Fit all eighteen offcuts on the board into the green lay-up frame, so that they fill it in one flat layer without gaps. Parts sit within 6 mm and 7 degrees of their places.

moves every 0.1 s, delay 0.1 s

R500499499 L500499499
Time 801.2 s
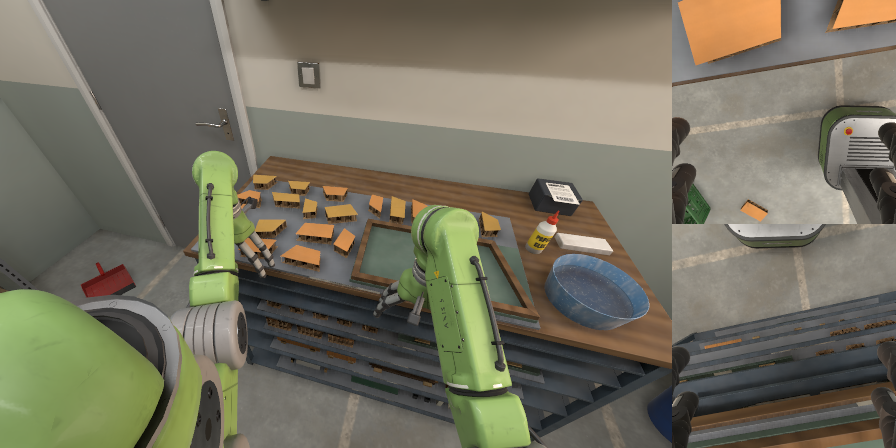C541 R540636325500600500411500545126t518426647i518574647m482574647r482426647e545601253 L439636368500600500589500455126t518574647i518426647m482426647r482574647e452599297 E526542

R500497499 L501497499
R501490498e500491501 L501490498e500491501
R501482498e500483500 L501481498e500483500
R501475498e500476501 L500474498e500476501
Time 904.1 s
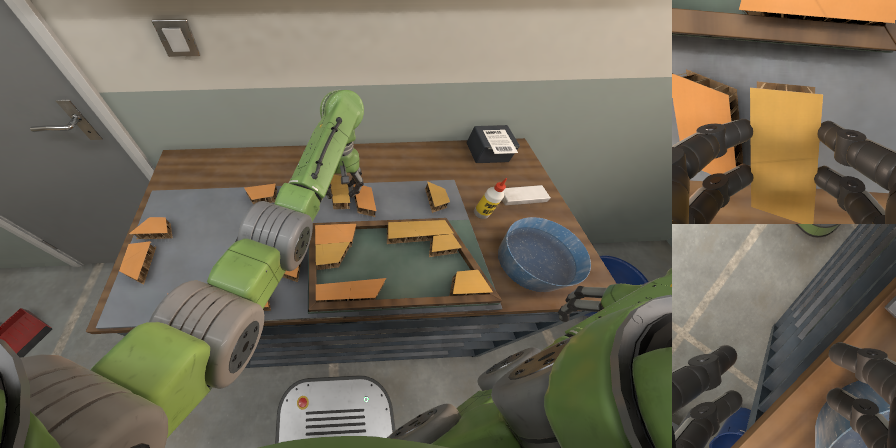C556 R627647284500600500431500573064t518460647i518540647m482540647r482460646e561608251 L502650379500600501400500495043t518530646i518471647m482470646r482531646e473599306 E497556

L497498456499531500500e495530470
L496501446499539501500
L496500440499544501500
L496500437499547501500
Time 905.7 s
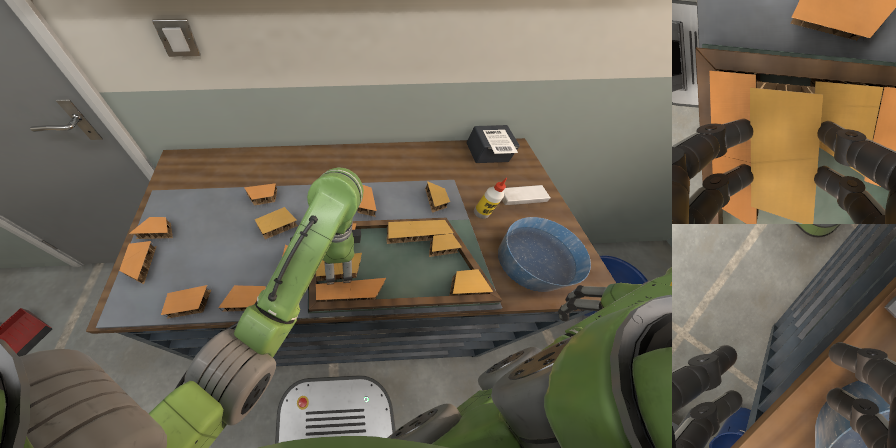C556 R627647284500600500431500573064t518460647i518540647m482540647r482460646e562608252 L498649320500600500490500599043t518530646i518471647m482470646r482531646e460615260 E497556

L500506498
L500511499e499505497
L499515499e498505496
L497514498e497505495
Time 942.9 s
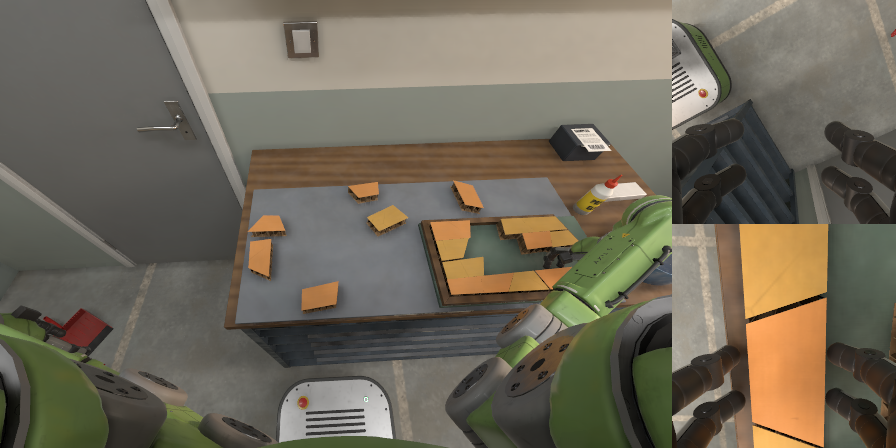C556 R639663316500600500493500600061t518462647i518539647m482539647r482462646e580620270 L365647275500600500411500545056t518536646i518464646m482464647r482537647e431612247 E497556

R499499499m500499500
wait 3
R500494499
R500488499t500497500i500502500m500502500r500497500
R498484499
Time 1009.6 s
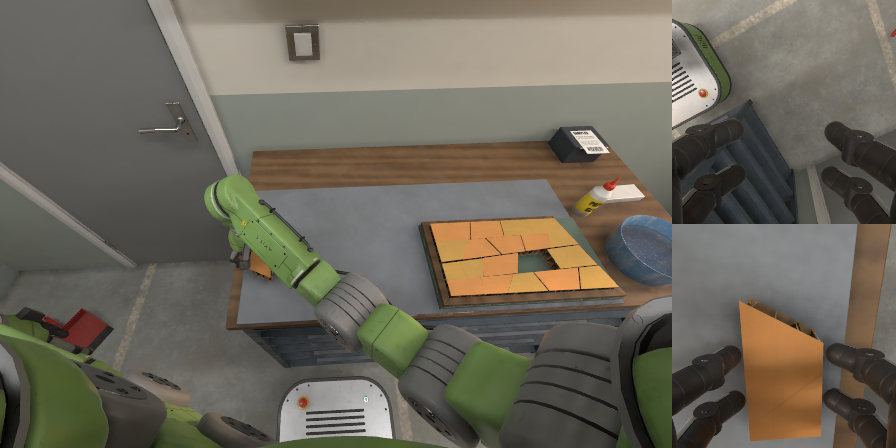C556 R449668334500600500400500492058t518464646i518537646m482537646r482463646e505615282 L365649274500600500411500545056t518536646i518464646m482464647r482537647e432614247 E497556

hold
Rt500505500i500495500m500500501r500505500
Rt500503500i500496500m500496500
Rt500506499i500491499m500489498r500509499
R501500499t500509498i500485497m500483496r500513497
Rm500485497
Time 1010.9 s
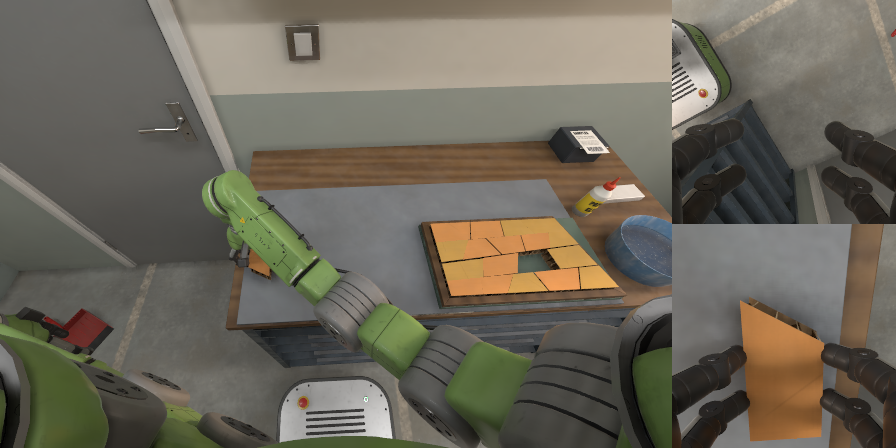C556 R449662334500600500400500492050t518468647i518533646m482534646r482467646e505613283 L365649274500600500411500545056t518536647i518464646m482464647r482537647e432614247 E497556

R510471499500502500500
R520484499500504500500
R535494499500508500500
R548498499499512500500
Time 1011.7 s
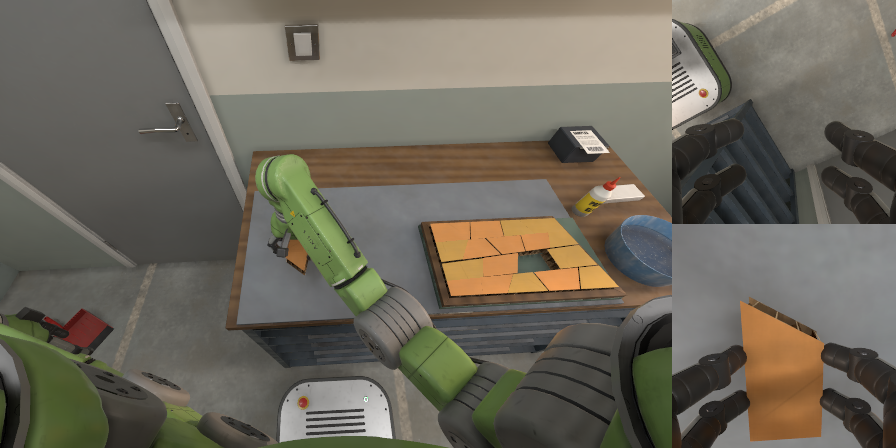C556 R482653334499600501402499520050t518468647i518533646m482534646r482467646e525617274 L365649274500600500411500545056t518536647i518464646m482464647r482537647e431614247 E497556

R568501499499517499500
R569501500499517499500
R569500500499517498500
R569500499499517498500
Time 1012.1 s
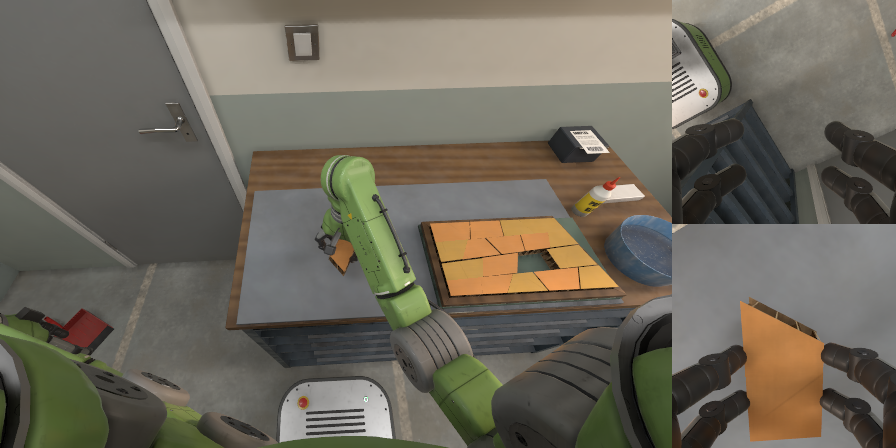C556 R507654334499600501409498541050t518468647i518533646m482534646r482467646e535619269 L365649275500600500411500545056t518536646i518464646m482464647r482537647e431614247 E497556

R569500499499517499500
R569501499500517499500
R569501499500516499500
R569500499500517499500
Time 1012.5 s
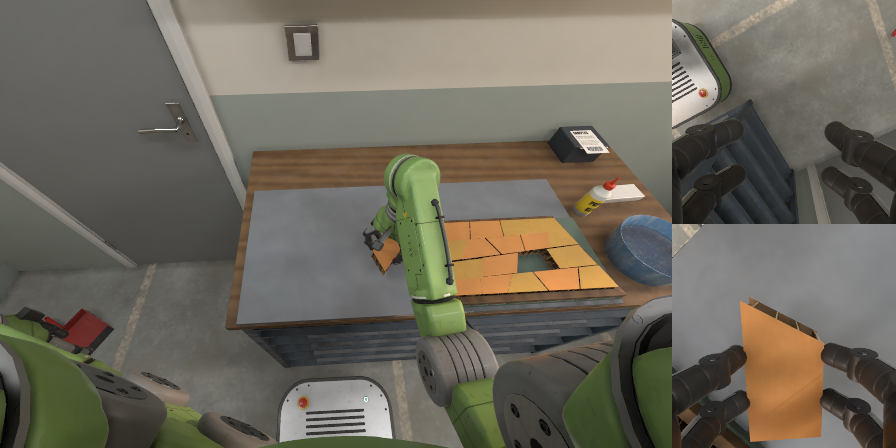C556 R538654333499600500423499563050t518468647i518533646m482534646r482467646e545619262 L365649275500600500411500545056t518536646i518464646m482464647r482537647e431614247 E497556

R569500498500517499500
R569500497499517498500
R569500497499517498500
R569500497500517499500
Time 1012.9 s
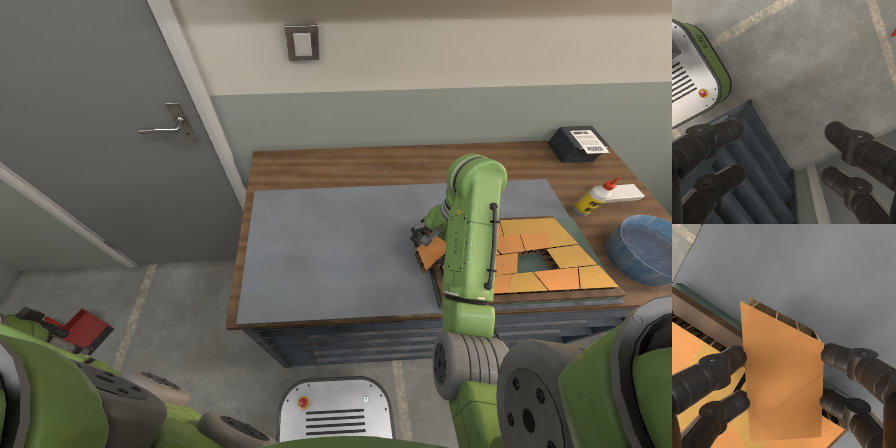C556 R563654333499600500438500578050t518468647i518533646m482534646r482467646e549619262 L365649275500600500411500545056t518536646i518464646m482464647r482537647e431614247 E497556

R569500496500517499500
R569500496500517499500
R569500496500516499500
R569500496500516498500
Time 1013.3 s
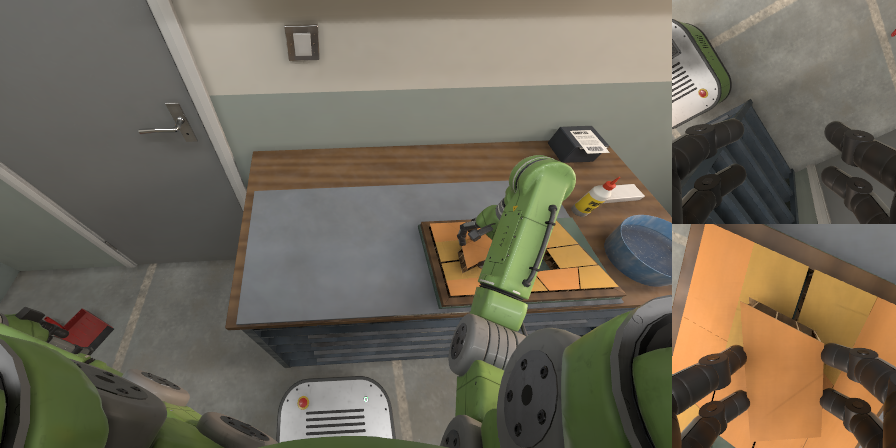C556 R594654331499600500461500592050t518468647i518533646m482534646r482467646e560618268 L365649275500600500411500545056t518536646i518464646m482464647r482537647e431614247 E497556

R567499496500517498500
R564499496500516499500
R555499496501513499500
R543499497501510499500
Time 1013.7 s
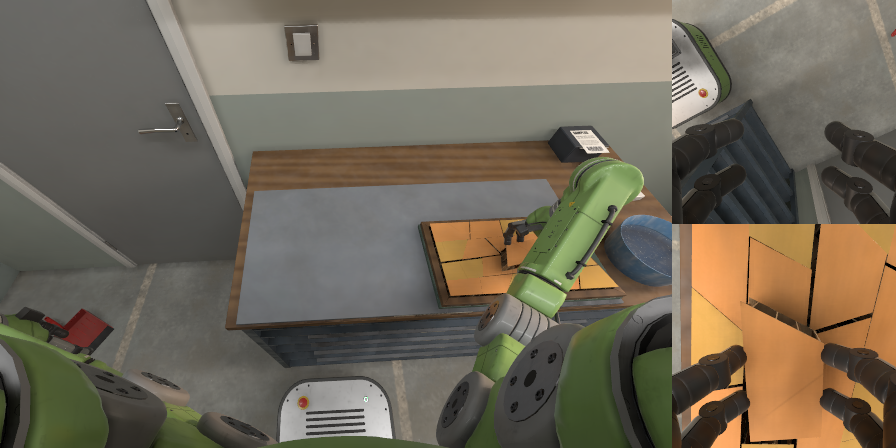C556 R620654330499600500482500598050t518468647i518533646m482534646r482467646e573616275 L365649274500600500411500545056t518536646i518464646m482464647r482537647e431614247 E497556

R528499498500507498500
R514499498500504499500
R504499499
R501499499
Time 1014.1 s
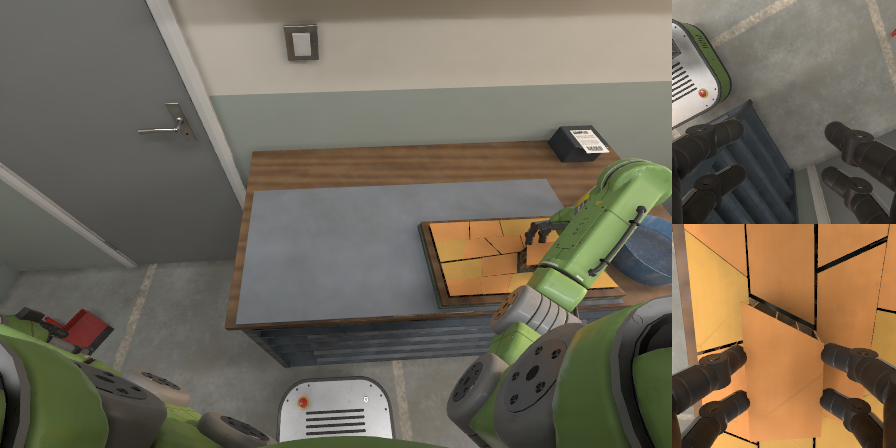C556 R627654329499600500489500599050t518468647i518533646m482534646r482467646e578616277 L365649274500600500411500545056t518536646i518464646m482464647r482537647e431614247 E497556

Re494479494
R500499499500500499500
hold
hold
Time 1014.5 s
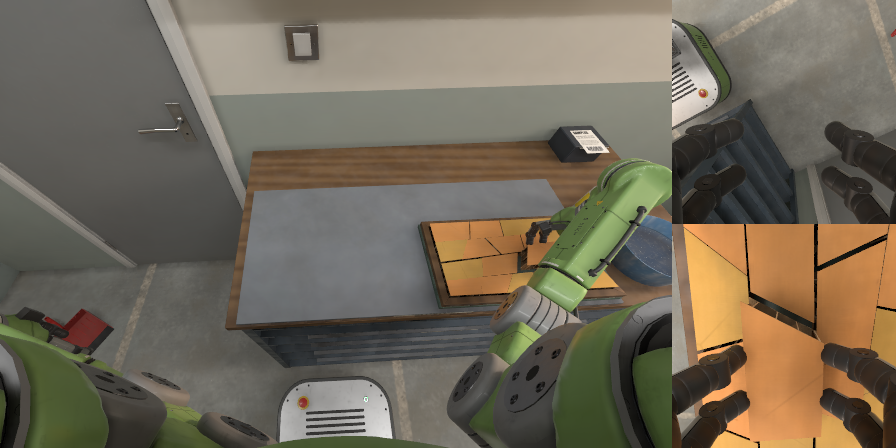C556 R628654329500600500489500599050t518468647i518533646m482534646r482467646e577616277 L365649274500600500411500545056t518536647i518464646m482464647r482537647e431614247 E497556

R499500499
R499501499
R499503499
R500505499e499501499
R500510499e498503498
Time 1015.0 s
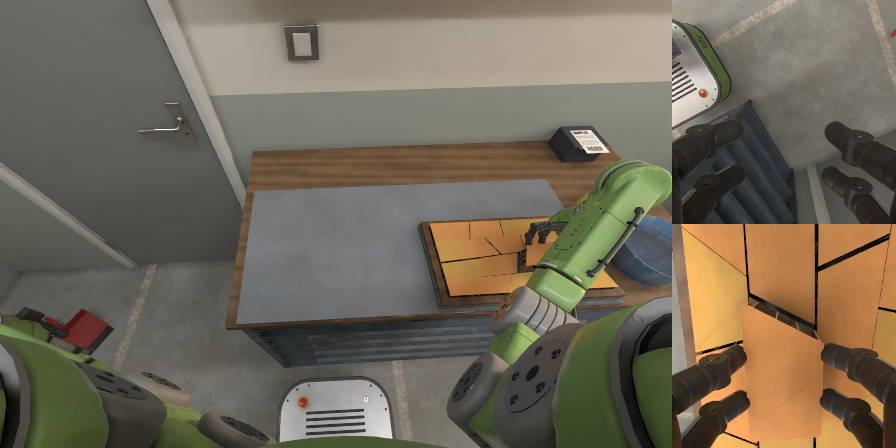C556 R627655329500600500489500599050t518468647i518533646m482534646r482467646e577617276 L365649274500600500411500545056t518536646i518464646m482464647r482537647e431614247 E497556

R500515499e498506497
R499514499
R499511499
R500508499
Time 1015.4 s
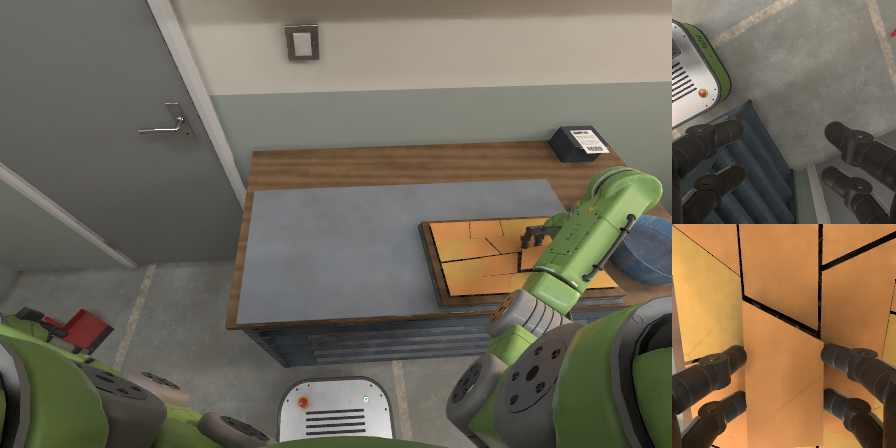C556 R628660330501600500489500599050t518467647i518533646m482533646r482467646e577619276 L365649275500600500411500545056t518536647i518464646m482464647r482537647e431614248 E497556

R501506499
hold
hold
hold
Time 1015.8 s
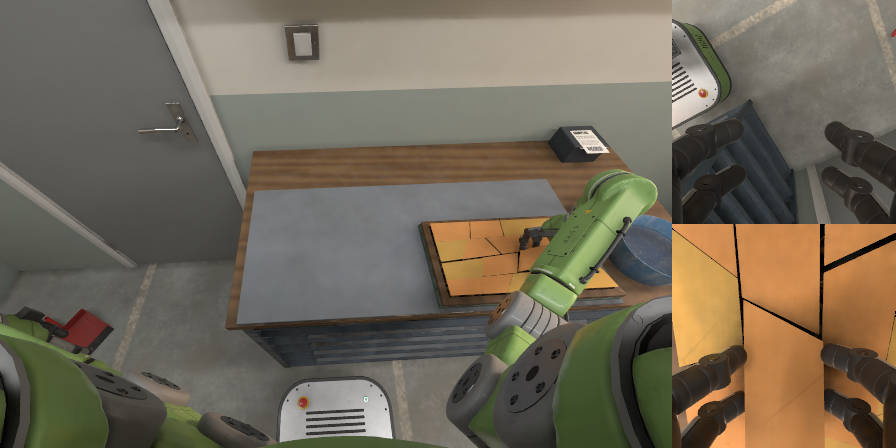C556 R627661330501600500489500599050t518467647i518533646m482533646r482467646e577619276 L365649275500600500411500545056t518536646i518464646m482464647r482537647e431614248 E497556

Rt500505499i500493499m500493499r500507499
Rt500499500i500499500m500499500r500501500
Ri500501500m500501500r500499500
Rt500499500i500502500m500501500r500499500
Rt500498500i500502500m500502500r500498500
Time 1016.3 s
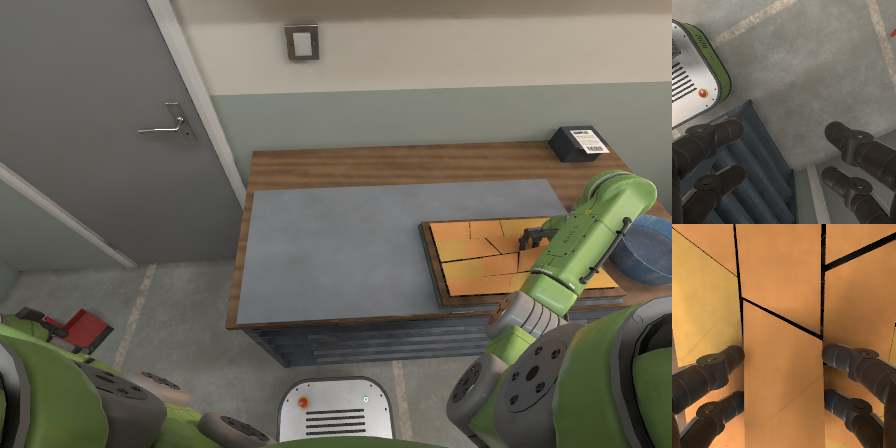C556 R627661329500600500489500599053t518465647i518534646m482535646r482465646e576619276 L365649275500600500411500545056t518536646i518464646m482464647r482537647e431614247 E497556

Rt500497500i500503500m500503500r500497500
Rt500495500i500506500m500505500r500495500
Ri500506500m500503500r500497500
Rt500498500i500506501r500498501
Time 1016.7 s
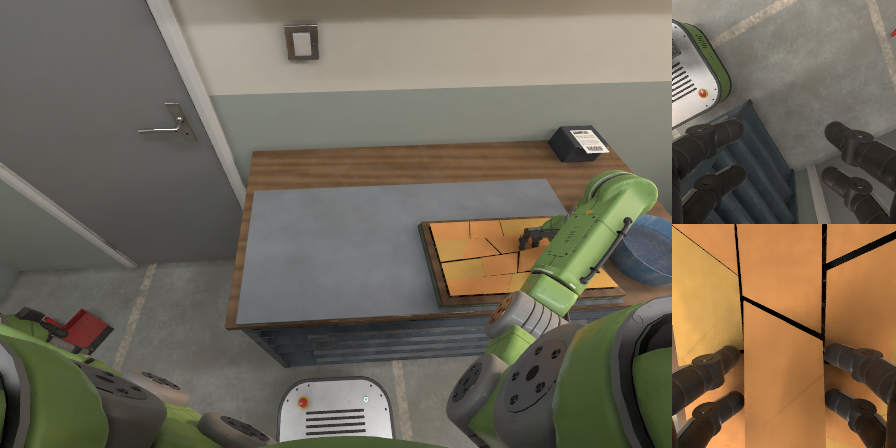C556 R627661329500600500489500599060t518461647i518537646m482538646r482461646e577619276 L365649275500600500411500545056t518536647i518464646m482464647r482537647e431614247 E497556

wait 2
Ri500503500
hold
Ri500502500
Ri500501500
R501499499501500498500
R502498499501500493500i500500499
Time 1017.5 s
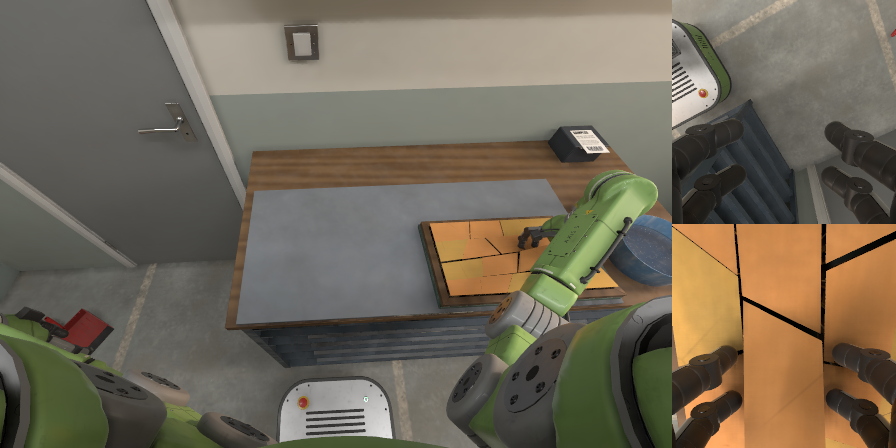C556 R628661329501600500489500599066t518460647i518542647m482539646r482460647e576620275 L365649275500600500411500545056t518536647i518464646m482464647r482537647e431614247 E497556

R503497499501500489500i500499500
R503496500501500486500i500498500
R503496499501500486500
R503497499502500487500
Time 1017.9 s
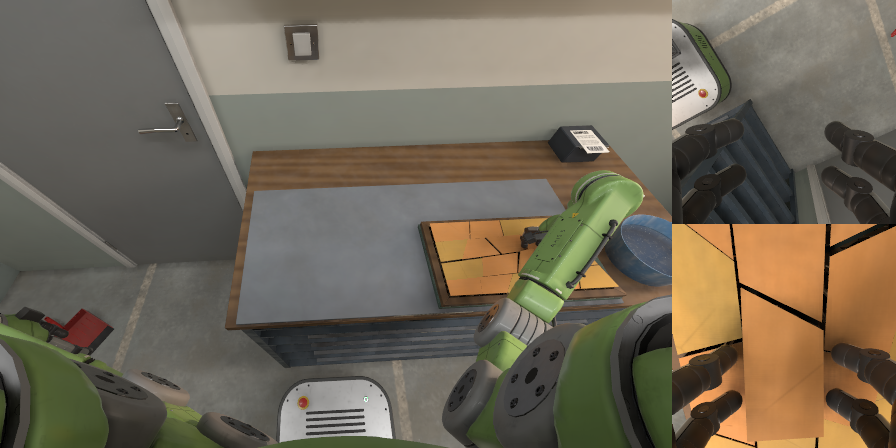C556 R629660330519598502489501599064t518460647i518541647m482539646r482460647e571624273 L365649274500600500411500545056t518536646i518464646m482464647r482537647e431614247 E497556

R503498499501500491500i500499500
R501499500
R501499500500500499500
hold
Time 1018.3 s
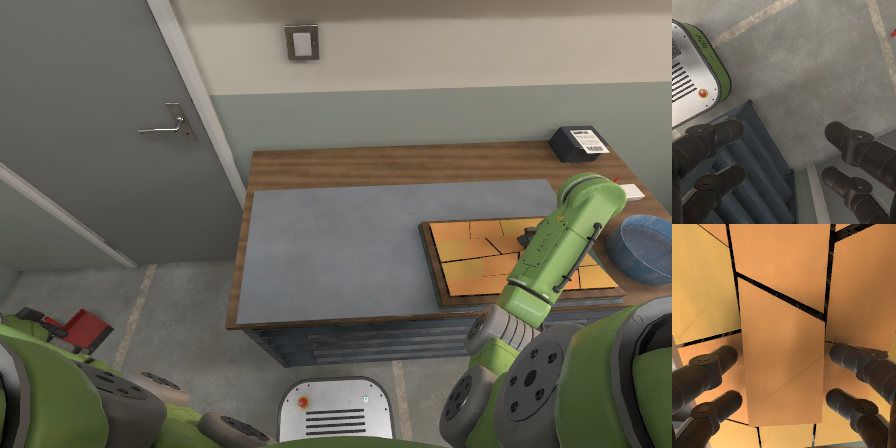C556 R630659330527596502489501599064t518460647i518540647m482539646r482460647e569626272 L365649275500600500411500545056t518536646i518464646m482464647r482537647e431614247 E497556

Rt500502500i500497500m500497500r500503500
Rt500506499i500492499m500492499r500508499
Rt500505500i500495500m500495500r500505500
Rt500505500i500495500m500495501r500505500
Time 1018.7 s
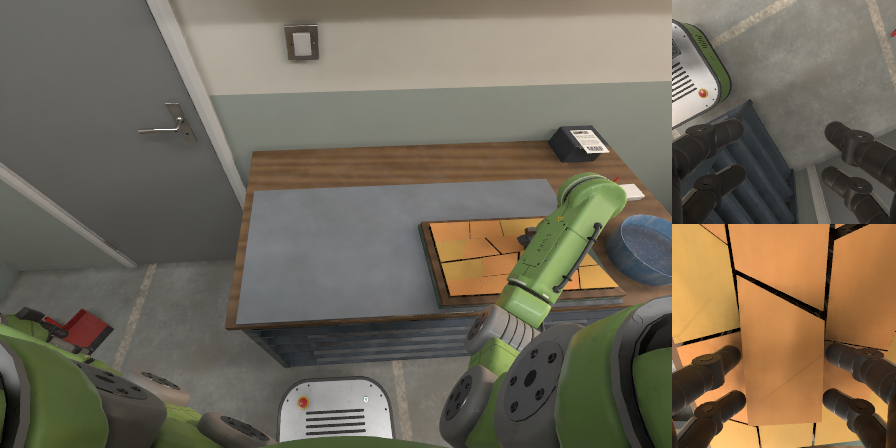C556 R631659330527596502489501599055t518464646i518535646m482535646r482464646e569626272 L365649274500600500411500545056t518536646i518464646m482464647r482537647e431614247 E497556

Rt500501500i500496500m500501500r500499500
Rt500501500i500498500m500498500r500502500
Rt500505499i500493499m500493499r500508499
Rt500509498i500489498m500487498r500514497
Rt500510498i500486497m500486497r500515497
hold
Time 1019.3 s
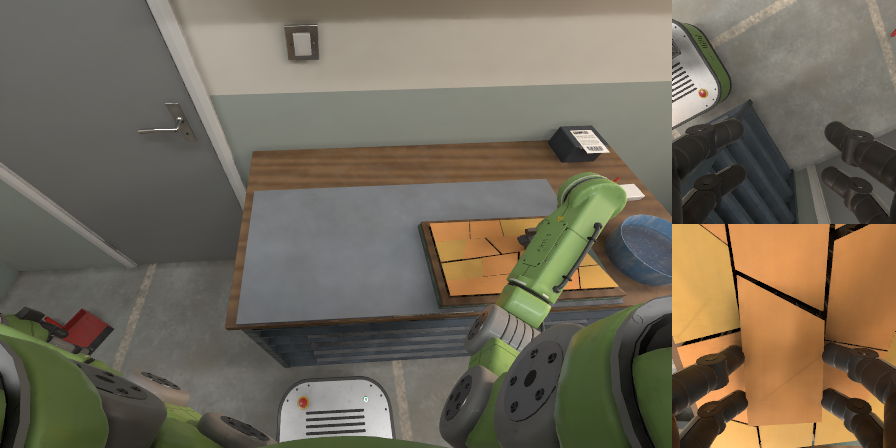C556 R631659330527596502489501599051t518466646i518533646m482534646r482466646e569626272 L365649275500600500411500545056t518536646i518464646m482464647r482537647e431614247 E497556

hold
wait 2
R498500499
hold
hold
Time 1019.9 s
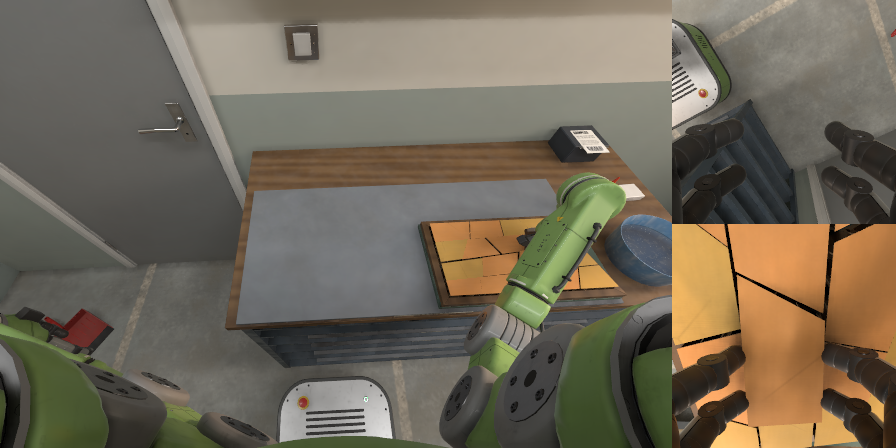C556 R630659330527596502489501599050t518467646i518533646m482534646r482466646e569626272 L365649274500600500411500545056t518536647i518464646m482464647r482537647e431614247 E497556

hold
R501497499500500502500
R501494499500500504500
R502491499499500508500
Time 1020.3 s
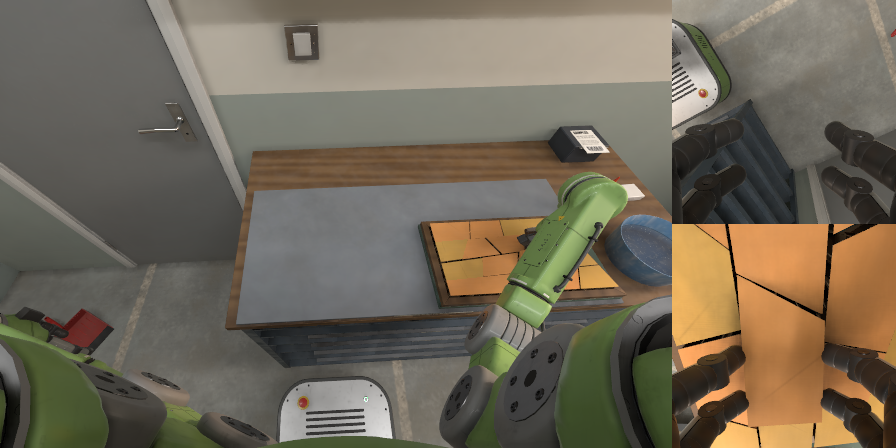C556 R630658330524597502489500599050t518467646i518533646m482534646r482466646e570625272 L365649275500600500411500545056t518536646i518464646m482464647r482537647e431614247 E497556

R502490499499500511500
R502490499499500513500
R502491499499500513500
R502493499499500511500
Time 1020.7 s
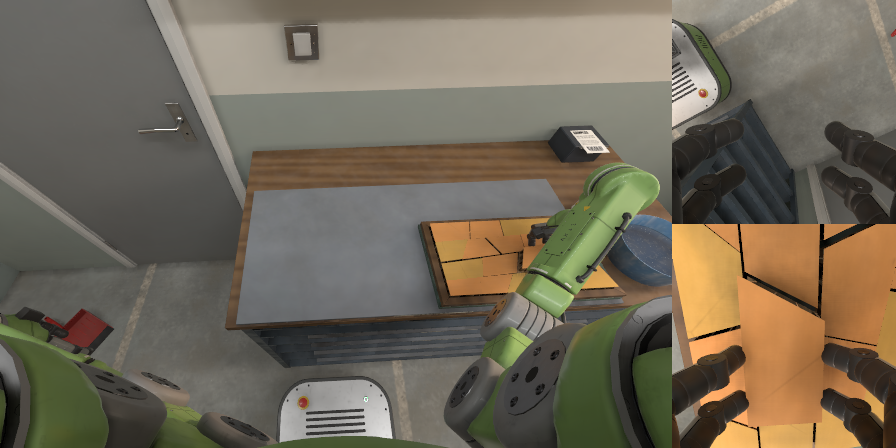C556 R630655330507600501489500599050t518467646i518533646m482534646r482466646e576618276 L365649274500600500411500545056t518536647i518464646m482464647r482537647e431614247 E497556

R501496499499500508500
hold
R500499499
hold
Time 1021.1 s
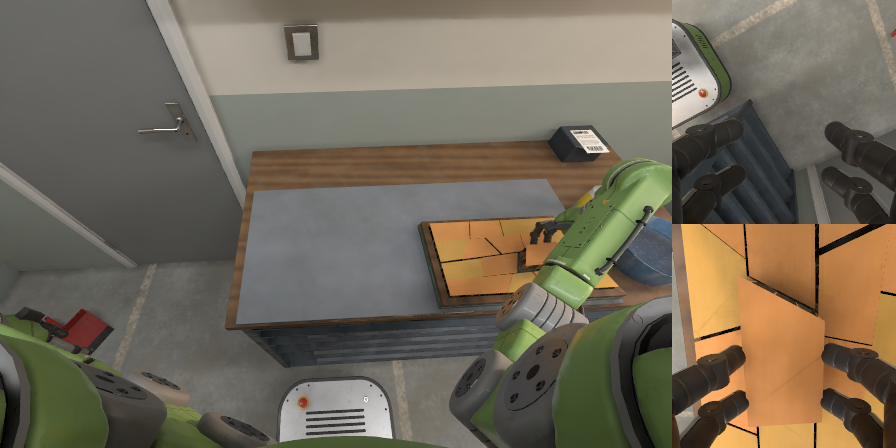C556 R631654330500600500489500599050t518467646i518533646m482534646r482466646e579615277 L365649274500600500411500545056t518536647i518464646m482464647r482537647e431614247 E497556

hold
R500501499500500503500
R502503500500500507500e508490503
R503504500499500508500
R502505499499500508500
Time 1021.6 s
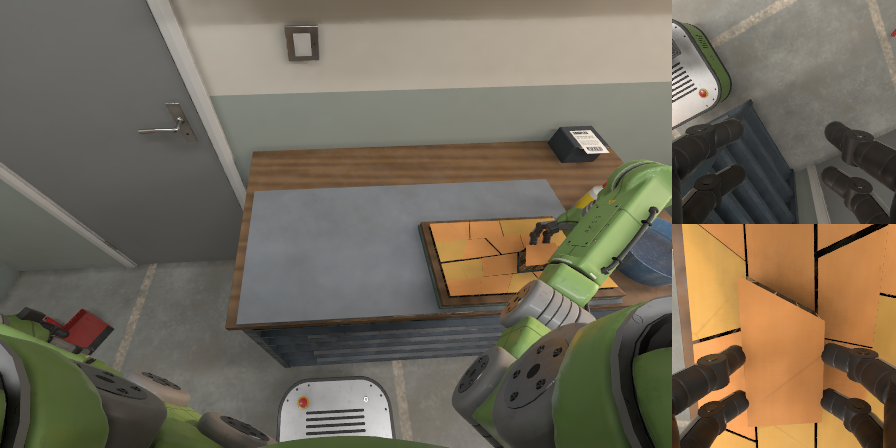C556 R631656330492600499489500599050t518467646i518533646m482534646r482466646e582612279 L365650275500600500411500545056t518536647i518464646m482464647r482537647e431615247 E497556

R501505499
R502503499
R503501499
R504499499
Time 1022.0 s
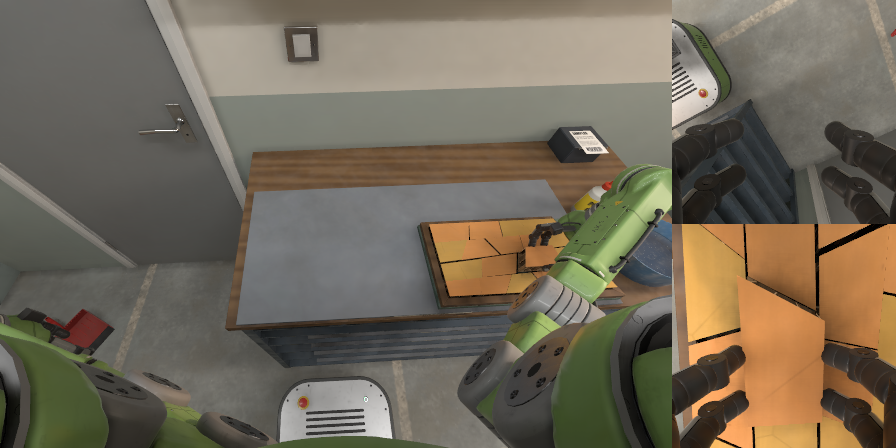C556 R632658330488599498489500599050t518467646i518533646m482534646r482466646e584612279 L365650274500600500411500545056t518536647i518464646m482464647r482537647e431615247 E497556

hold
R501501499
R499502499501500498500
R498502499501500495500
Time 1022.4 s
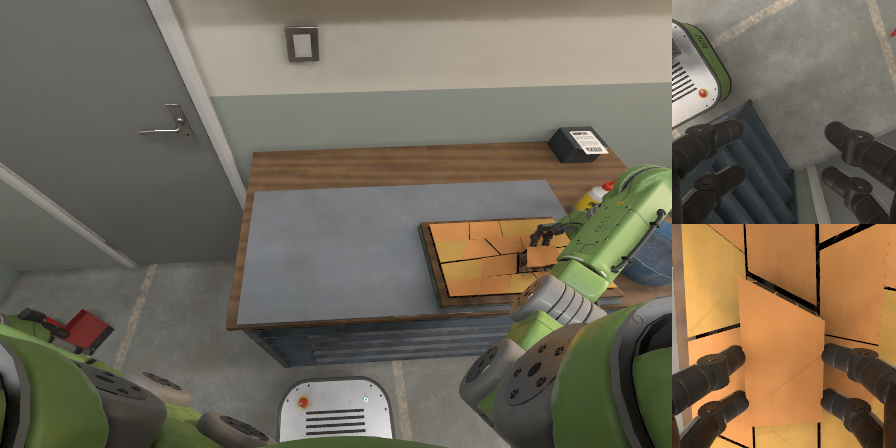C556 R633658330488599499489500599050t518467646i518533646m482534646r482466646e585612280 L365650274500600500411500545056t518536646i518464646m482464647r482537647e431615247 E497556

R497504499501500493500
R497506499501500493500
R497507499500500495500
R498506499500500496500
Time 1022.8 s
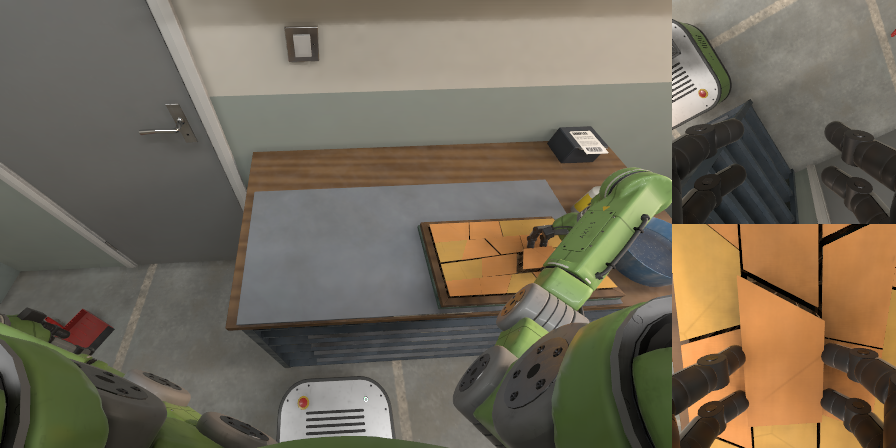C556 R632660330497600500489500599050t518467646i518533646m482534646r482466646e581616278 L365650274500600500411500545056t518536647i518464646m482464647r482537647e431615247 E497556

R499504499
R499502499
hold
hold
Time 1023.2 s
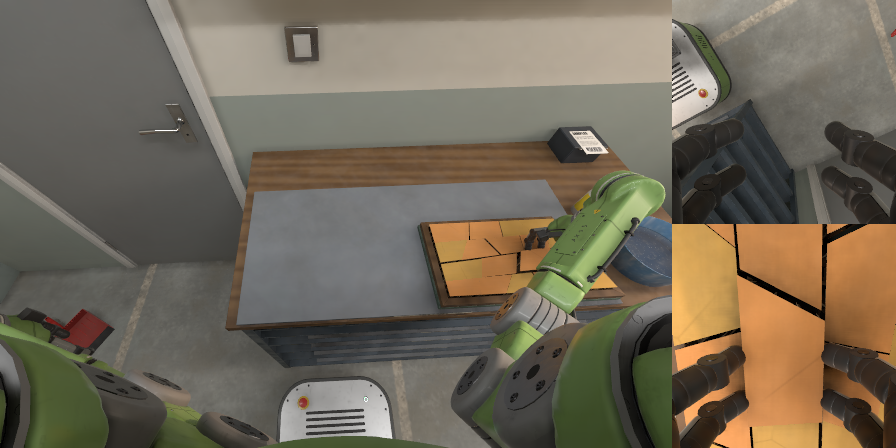C556 R631662330500600500489500599052t518466647i518534646m482534646r482465646e579619277 L365650274500600500411500545056t518536647i518464646m482464647r482537647e431615247 E497556

Rt500506499i500490498m500490498r500510498
Rt500502500i500497500m500496500r500503500
R499500499t500499500i500501500m500501500r500499500
Rt500499500i500501500m500501500r500499500
Rt500498500i500502500m500502500r500498500
Rt500498500i500502500m500502500r500498500
Rt500496500i500504500m500504500r500496500
Rt500497500r500496500
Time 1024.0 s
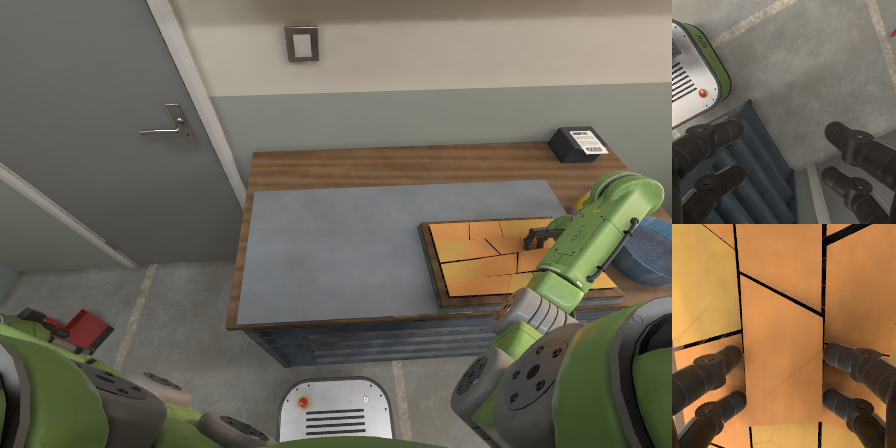C556 R631662330500600500489500599057t518463646i518536646m482537646r482463646e579619277 L365650274500600500411500545056t518536647i518464646m482464647r482537647e431615247 E497556

Rr500496500
Rm500501500r500497500
Rr500497500
Rr500498500
Rr500500501
Rr500501500
hold
R500499499r500502500
R500494499
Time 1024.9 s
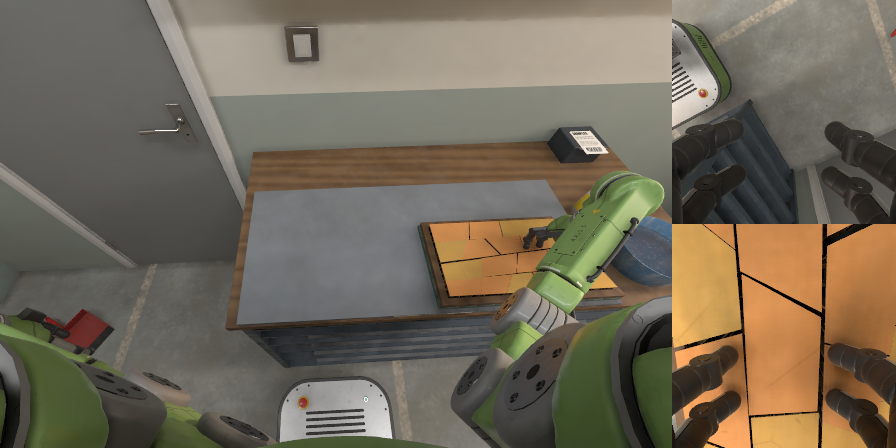C556 R631662330500600500489500599061t518461646i518539646m482539646r482459646e579619277 L365650275500600500411500545056t518536646i518464646m482464647r482537647e431615247 E497556

R500488499
R499479498
R499475497500501500500i500501500m500501500
R499480491t500499500
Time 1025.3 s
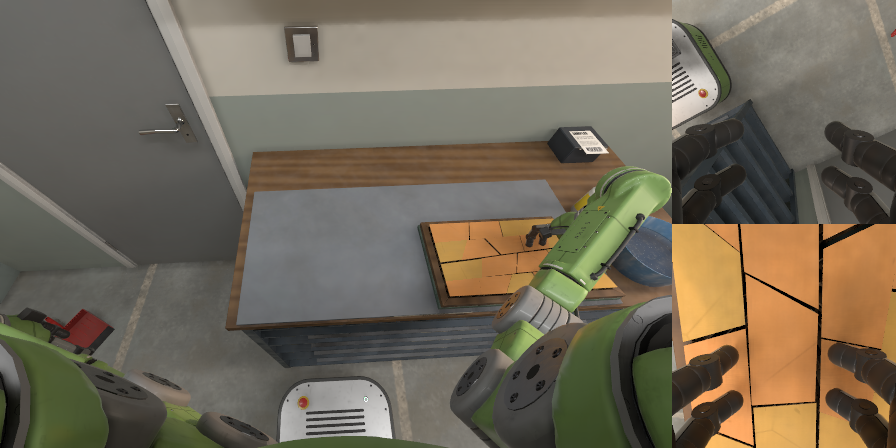C556 R631656330500600500489500599062t518461646i518539646m482539646r482461646e579615277 L365650274500600500411500545056t518536646i518464646m482464647r482537647e431615247 E497556

R499490483500502500500r500499500
R498497469500503500500
R498499457500504500500
R496500447499505501500
